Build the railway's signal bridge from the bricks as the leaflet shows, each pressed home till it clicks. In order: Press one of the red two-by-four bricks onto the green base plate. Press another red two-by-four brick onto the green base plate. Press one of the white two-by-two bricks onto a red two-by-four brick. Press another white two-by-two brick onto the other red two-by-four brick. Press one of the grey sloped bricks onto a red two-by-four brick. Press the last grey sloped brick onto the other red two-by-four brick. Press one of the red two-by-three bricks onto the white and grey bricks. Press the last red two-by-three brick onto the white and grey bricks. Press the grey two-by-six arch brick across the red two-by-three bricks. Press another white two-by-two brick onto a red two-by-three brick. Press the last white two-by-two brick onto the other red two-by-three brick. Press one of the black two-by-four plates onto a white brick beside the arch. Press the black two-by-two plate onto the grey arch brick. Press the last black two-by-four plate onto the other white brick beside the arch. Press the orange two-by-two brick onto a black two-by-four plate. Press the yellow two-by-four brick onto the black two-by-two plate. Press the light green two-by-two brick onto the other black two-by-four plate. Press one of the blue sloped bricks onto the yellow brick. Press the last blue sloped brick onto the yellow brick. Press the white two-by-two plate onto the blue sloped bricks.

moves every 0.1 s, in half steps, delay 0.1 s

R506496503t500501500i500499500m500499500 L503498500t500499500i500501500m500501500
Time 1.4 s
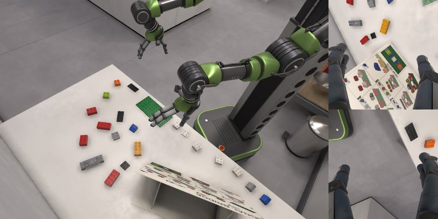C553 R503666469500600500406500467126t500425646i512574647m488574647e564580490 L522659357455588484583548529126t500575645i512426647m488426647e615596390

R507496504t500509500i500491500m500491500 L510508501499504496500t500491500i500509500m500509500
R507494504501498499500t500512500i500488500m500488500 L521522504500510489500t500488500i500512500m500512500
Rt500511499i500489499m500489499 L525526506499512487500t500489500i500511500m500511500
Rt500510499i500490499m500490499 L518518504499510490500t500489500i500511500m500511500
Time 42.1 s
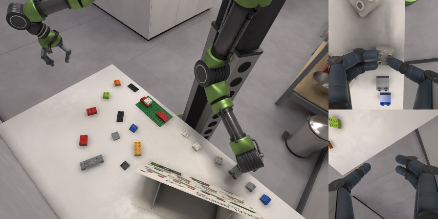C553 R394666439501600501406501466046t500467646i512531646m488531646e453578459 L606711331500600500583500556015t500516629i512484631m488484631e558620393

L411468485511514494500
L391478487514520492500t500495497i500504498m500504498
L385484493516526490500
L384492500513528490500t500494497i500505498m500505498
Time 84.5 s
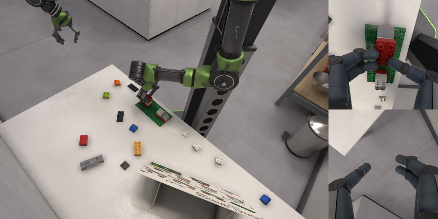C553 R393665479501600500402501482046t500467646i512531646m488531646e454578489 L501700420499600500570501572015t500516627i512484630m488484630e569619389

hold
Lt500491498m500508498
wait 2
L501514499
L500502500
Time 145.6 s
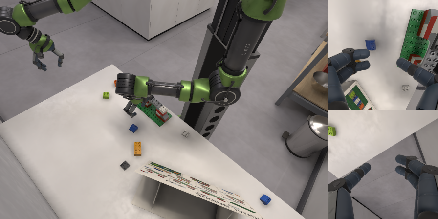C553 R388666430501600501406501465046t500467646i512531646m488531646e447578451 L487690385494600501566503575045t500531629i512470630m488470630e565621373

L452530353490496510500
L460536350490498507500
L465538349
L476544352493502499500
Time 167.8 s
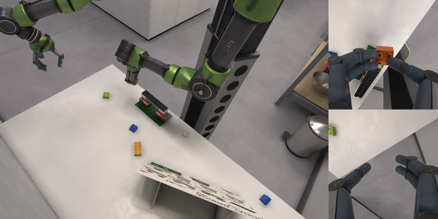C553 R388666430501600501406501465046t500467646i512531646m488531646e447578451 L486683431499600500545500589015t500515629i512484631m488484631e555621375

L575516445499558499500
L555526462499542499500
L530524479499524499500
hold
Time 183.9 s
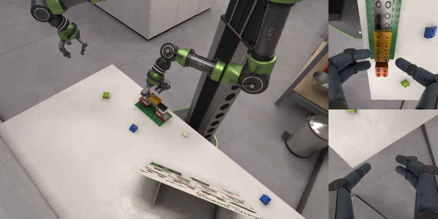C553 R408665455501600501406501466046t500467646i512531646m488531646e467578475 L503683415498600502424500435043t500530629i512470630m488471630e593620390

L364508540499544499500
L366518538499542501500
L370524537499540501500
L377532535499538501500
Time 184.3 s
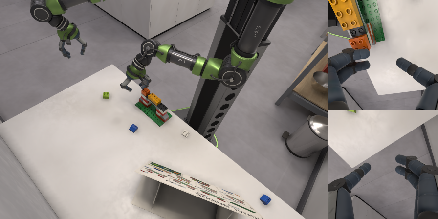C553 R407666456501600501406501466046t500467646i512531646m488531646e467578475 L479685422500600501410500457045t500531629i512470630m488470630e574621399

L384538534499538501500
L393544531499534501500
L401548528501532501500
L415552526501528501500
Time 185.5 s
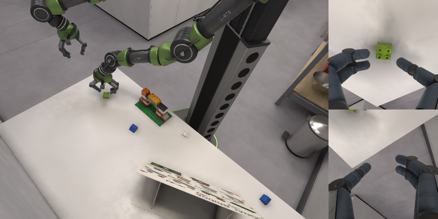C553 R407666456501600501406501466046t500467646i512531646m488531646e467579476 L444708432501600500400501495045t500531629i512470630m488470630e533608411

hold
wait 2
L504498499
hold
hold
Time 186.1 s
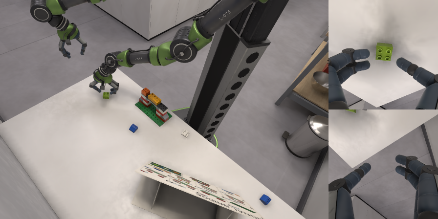C553 R407666456501600501406501466046t500467646i512531646m488531646e467579476 L444708432500600500400500495045t500531629i512470630m488470630e533608411

L503496497
hold
hold
L503498500
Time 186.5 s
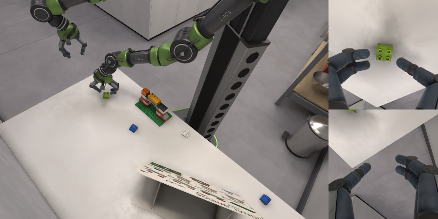C553 R407666456501600501406501466046t500467646i512531646m488531646e467579476 L444708432500600500400500495045t500531629i512470630m488470630e533609411

L503502500t500492500i500508500m500508500
L504506499501502501500t500488500i500512500m500512500
L503510497t500489500i500511500
L503512497t500497499i500502500m500502500
L501510499500502500500t500498500i500502500m500502500
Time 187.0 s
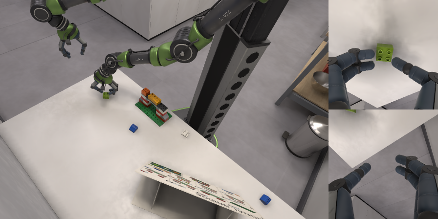C553 R407666456501600501406501466046t500467646i512531646m488531646e467579476 L444709432500600500400500496023t500520629i512480630m488480630e532608411

L503508500t500497499i500502500m500502500
L504508499t500493497i500505498m500505498
L504508499t500499500i500501500m500501500
L503506500t500497499i500503499m500503499
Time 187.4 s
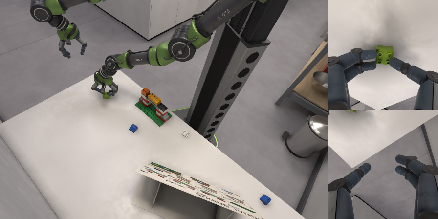C553 R407666456501600501406501466046t500467646i512531646m488531646e467579476 L444711432500600500400500496017t500516628i512483629m488483630e530607412

Lt500503502i500500501m500499501
hold
Li500499501m500499501
Lt500504503
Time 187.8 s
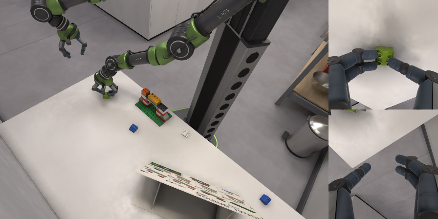C553 R408666456501600501406501466046t500467646i512531646m488531646e467579475 L444712432500600500400500496017t500516628i512483630m488483630e530606412

hold
L504502499t500497502i500505500m500505500
hold
Lt500496501i500500501m500502500
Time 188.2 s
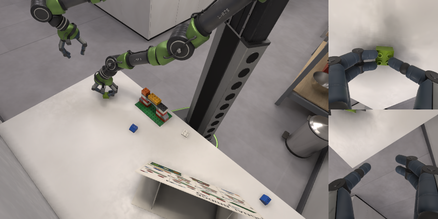C553 R408666456501600501406501466046t500467646i512531646m488531646e467579475 L444712432500600500400500496016t500516629i512483631m488483631e530606412

Lt500499500i500502499m500502499
L506506497t500498498i500503498m500503498
Li500504498
L506498497
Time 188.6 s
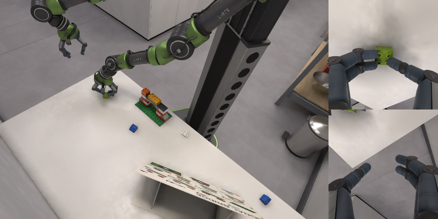C553 R408666456501600501406501466046t500467646i512531646m488531646e467578475 L444712432500600500400500496015t500515628i512483631m488483631e529606412

L506484497
L507464496500498500500
L513442496500496500500t500496498m500504499
L525428491500492500500
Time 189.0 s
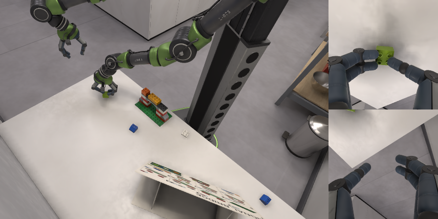C553 R407666456501600501406501466046t500467646i512531646m488531646e467579476 L444707431500600500400500495015t500516629i512484631m488484631e535610410

L542424486500488500500t500494497i500504498m500504498
L559424480500482500500
L576430472500476500500t500493497i500505498m500505498
L590434466499472499500
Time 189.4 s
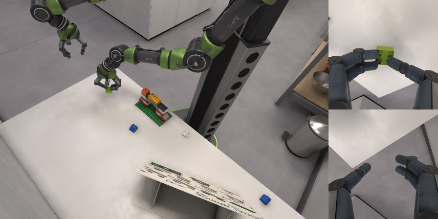C553 R408666456501600501406501466046t500467646i512531646m488531646e467579476 L453694428499600500401499486015t500516629i512484631m488484631e551617406

L606440459499470499500t500492496i500506497m500506497
L617446456499468499500
L629454453500466500500t500491495i500507497m500508497
L636460449501464499500
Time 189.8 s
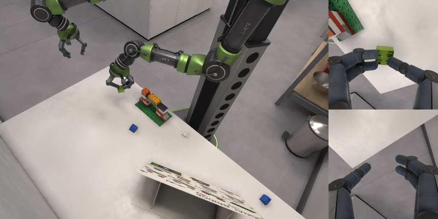C553 R408666456501600501406501466046t500467646i512531646m488531646e467579475 L472684421499600500405499468015t500516629i512484631m488484631e571621399

L641466446500462497500
L646472445500460497500
L650480443499458499500
L647490446499460499500
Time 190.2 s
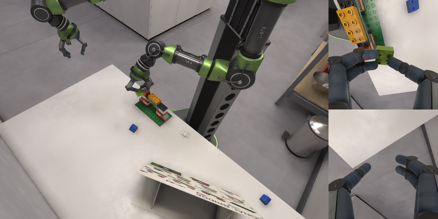C553 R408666456501600501406501466046t500467646i512531646m488531646e467578475 L496679412500600501415500447015t500516629i512484631m488484631e593620392

L640498448499462499500
L619510455499466499500
L592522465499474499500
L559534477499482499500
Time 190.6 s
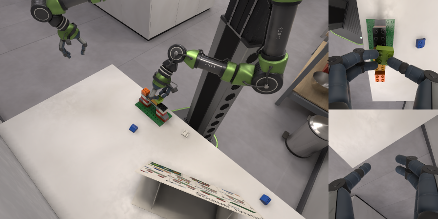C553 R408666455501600501406501466046t500467646i512531646m488531646e467578475 L518680403500600500428500430015t500516629i512484631m488484631e611614384

L531544489
L511540497
hold
hold
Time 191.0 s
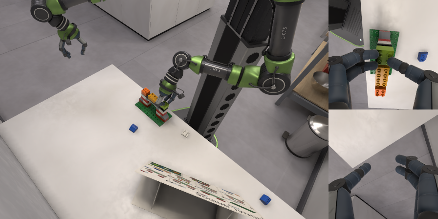C553 R408666455501600501406501466046t500467646i512531646m488531646e467578475 L521687402500600500431500428015t500516629i512484631m488484631e612614383

hold
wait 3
L501502501
hold
hold
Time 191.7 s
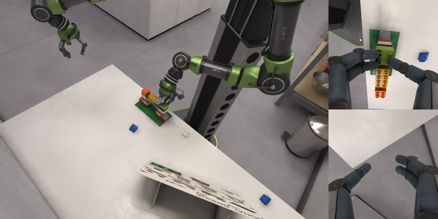C553 R408666455501600501406501466046t500467646i512531646m488531646e467578475 L521687402500600500431500428015t500516629i512484631m488484631e612614383

hold
L500500503503498500500
L500500503503496500500
L500502503
L501504501
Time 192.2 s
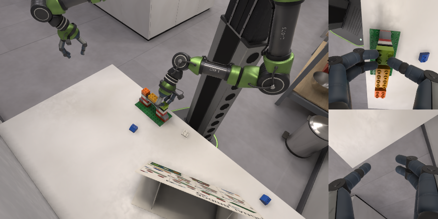C553 R408666455501600501406501466046t500467646i512531646m488531646e467578475 L521687402500600501432501427015t500516629i512484631m488484631e612614384

L501508501
L501510501
L501512501
L501518501
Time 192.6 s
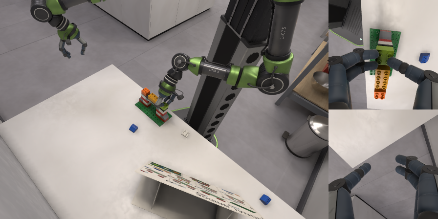C553 R408666455501600501406501466046t500467646i512531646m488531646e467578475 L521688402500600501432501427015t500515629i512484631m488484631e612614384

L501520501
L500520500
L501520501501500499500
hold
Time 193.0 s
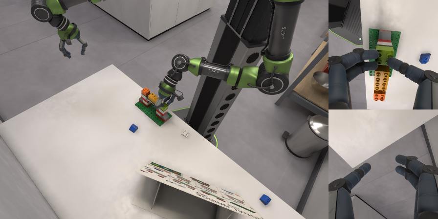C553 R408665456501600501406501466046t500467646i512531646m488531646e467578475 L521689402500600501432501427015t500515628i512483630m488483631e611614384

hold
hold
L503510500t500495498i500504498m500504498
L503504500t500500501i500501500m500501500
L503500500t500502500i500499500m500499500
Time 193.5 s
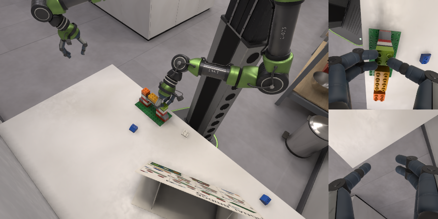C553 R408666456501600501406501466046t500467646i512531646m488531646e467578475 L521690402500600502432501426015t500515627i512483630m488483630e611614384

L501496501t500503500i500497500m500497500
L501494501t500505500i500496500m500496500
L501486501500498500500t500509501i500492500m500491500
L499474499500490500500t500513501i500489500m500488500
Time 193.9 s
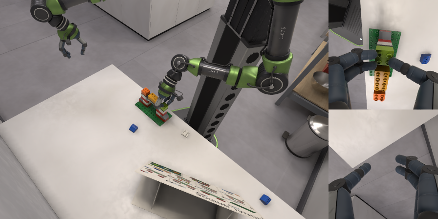C553 R408666456501600501406501466046t500467646i512531646m488531646e467578475 L521689402501600502432502427022t500519627i512480630m488480630e611614384

L492462494500478500500t500510501
L473464484500454500500t500507501i500494501
L456474476499432501500t500503501m500498500
L442492468497416500500
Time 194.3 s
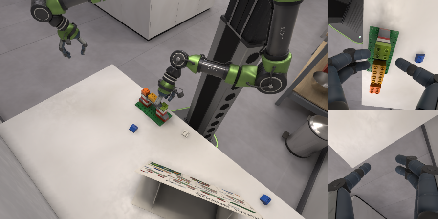C553 R408666455501600501406501466046t500467646i512531646m488531646e467578475 L518684401500600502446502416044t500531629i512470630m488470630e607616387

L436504465499410499500
L435514463499408499500
L435520463499410499500
L436526462499412499500
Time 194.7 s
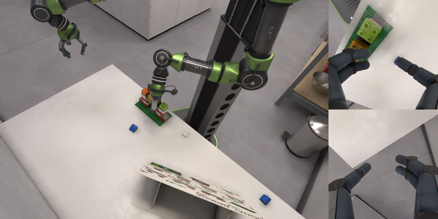C553 R408666455501600501406501466046t500467646i512531646m488531646e467578475 L507685394499600502497502400045t500531629i512470631m488469630e590620395

L438532463499414499500
L439538465499418499500
L442544468499422499500
L446552469499426499500
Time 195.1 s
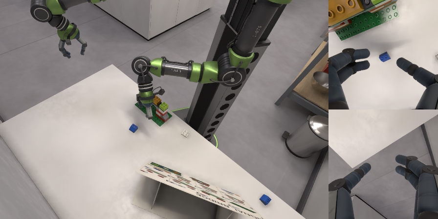C553 R408666455501600501406501466046t500467646i512531646m488531646e467579475 L496691388500600501546501411045t500531629i512470631m488469630e571621397

L452558472499430499500
L462562476499440499500
L470562482499452501500
L482556487499470501500
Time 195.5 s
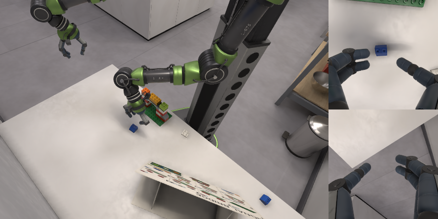C553 R407666455501600501406501466046t500467646i512531646m488531646e467579476 L487701383500600500577500437045t500531629i512470631m488469630e555618396

L492546494
L497528497
L501514499500498500500
hold
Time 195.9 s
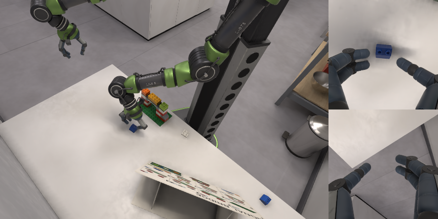C553 R407666455501600501406501466046t500467646i512531646m488531646e467579476 L485709382500600500583500445045t500531629i512470631m488469630e549616396

hold
hold
L501520501501502501500
L503538500
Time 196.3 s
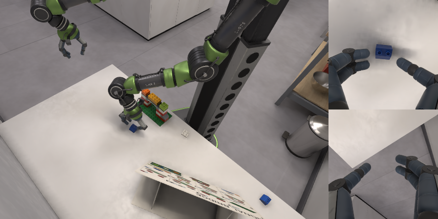C553 R408666455501600501406501466046t500467646i512531646m488531646e467579476 L485710382500600500583500445045t500531629i512470631m488469630e549616396

L503542500500502500500
L501530499
L500514500
hold
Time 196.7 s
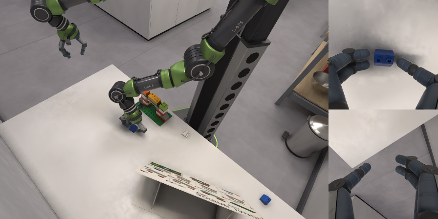C553 R407666455501600501406501466046t500467646i512531646m488531646e467579475 L485716382500600500583500444045t500531629i512470631m488469630e544615395

L503500500
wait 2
Lt500492500i500509500m500508500
Lt500488500i500512500m500512500
Lt500494500i500505500m500505500
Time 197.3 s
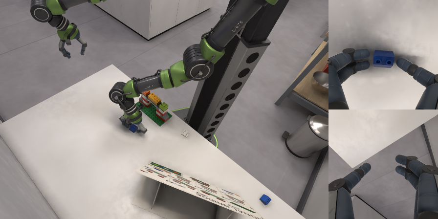C553 R408666455501600501406501466046t500467646i512531646m488531646e467579476 L485716382500600500583500444037t500528629i512474631m488473631e544615395

Lt500495498i500504498m500504499
Lt500491495i500507497m500507497
Lt500485492i500512495m500511495
Lt500486492m500511495
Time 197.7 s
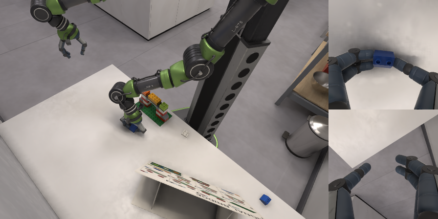C553 R407666455501600501406501466046t500467646i512531646m488531646e467579476 L485716382500600500583500444027t500522628i512478630m488478630e544615395

Lt500486493i500512495m500512495
hold
Lt500487494
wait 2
L501480501
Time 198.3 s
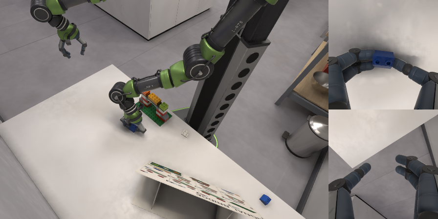C553 R408666455501600501406501466046t500467646i512531646m488531646e467579476 L485716382500600500583500444026t500521628i512479630m488478630e544615395

L503462503500502500500
L506438506500512500500
L511422511501524501500
L517414523501540501500
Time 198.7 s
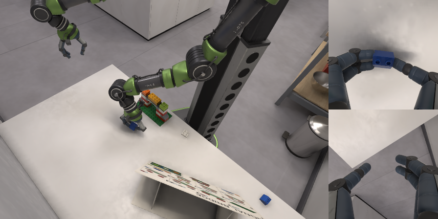C553 R407666455501600501406501466046t500467646i512531646m488531646e467579476 L485709382500600500581500441026t500521628i512479630m488478630e551617396

L524416533501554501500
L528422542500566500500t500488494m500511495
L534430551500574500500
L537440557501582501500
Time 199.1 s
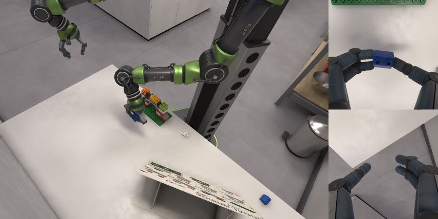C553 R408666456501600501406501466046t500467646i512531646m488531646e467579476 L489695388499600501558501419026t500521628i512479630m488478630e566620398

L541450561501588501500
L542458565501590501500
L544464566501592501500
L544474566503594500500
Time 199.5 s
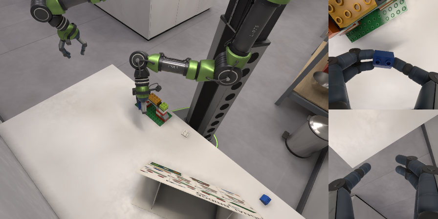C553 R408666456501600501406501466046t500467646i512531646m488531646e467578475 L496686399499600502510502401026t500521628i512479630m488478630e580621397

L542482565503594500500
L540494562503590500500
L537504557503582500500
L530516544503566500500
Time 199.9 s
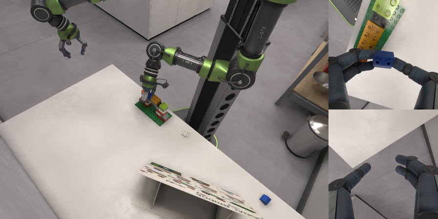C553 R408666456501600501406501466046t500467646i512531646m488531646e467578475 L503684410501600503456503410026t500521628i512479630m488478630e591620392

L521524533503548500500
L513520518503526500500
hold
hold
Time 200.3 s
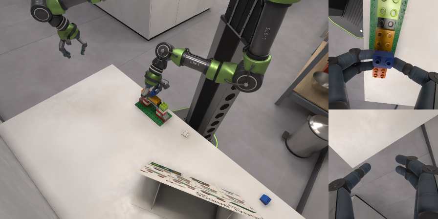C553 R408666455501600501406501466046t500467646i512531646m488531646e467578475 L506687415502600503433504426026t500521628i512479630m488478630e594619389

L503500500501500501500
hold
hold
L501500501
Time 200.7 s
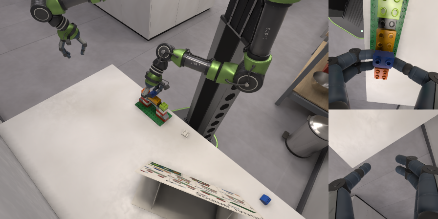C553 R408666456501600501406501466046t500467646i512531646m488531646e467578475 L506687415502600504433504426026t500521628i512479630m488478630e594619389

L501502501499498501500
L501506501
L503510500
hold
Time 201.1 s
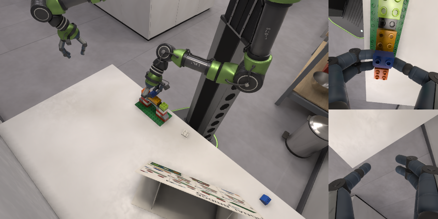C553 R408666456501600501406501466046t500467646i512531646m488531646e467578475 L506688415501600503434503425026t500521628i512479630m488478630e594619389

Lt500489495m500512495
hold
hold
L501508501
L501514501
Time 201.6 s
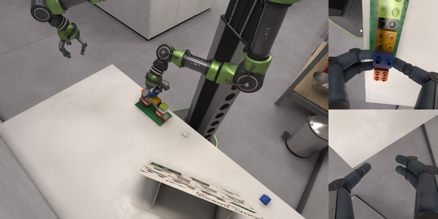C553 R408666456501600501406501466046t500467646i512531646m488531646e467578475 L506689415501600503434503425026t500521628i512479630m488478630e594619389

L501520501
L503524500
hold
Lt500487493m500511496
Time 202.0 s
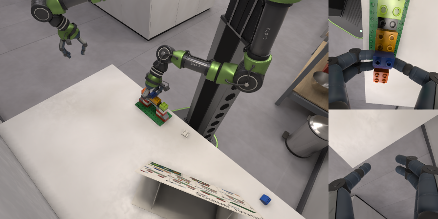C553 R408665456501600501406501466046t500467646i512531646m488531646e467578475 L506690416501600503434503425026t500521627i512479629m488479629e594619389

hold
hold
L503508500t500493498i500506499m500506499
L503500500t500500501i500501500m500501500
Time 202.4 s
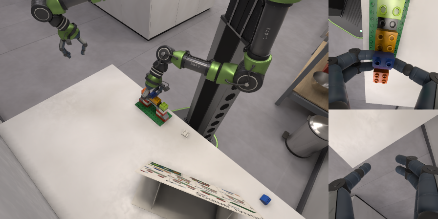C553 R408666456501600501406501466046t500467646i512531646m488531646e467578475 L506690415501600504434503425026t500521626i512479629m488478629e594619389

L503496500t500502500i500499500m500499500
L503494500t500503500i500498500m500498500
L503492500t500503500i500497500m500497500
L501486499500498500500t500506501i500493501m500494501
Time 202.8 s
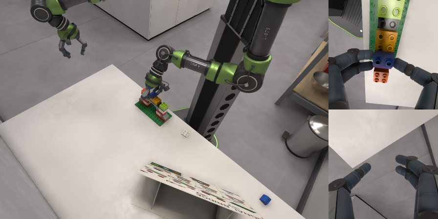C553 R408666456501600501406501466046t500467646i512531646m488531646e467578475 L506689415501600503434503425032t500525627i512476629m488476629e594620389

L500466497500496500500t500506502m500494501
L497446489497486500500t500505502
L501442465494460503500
L510452436490432501500
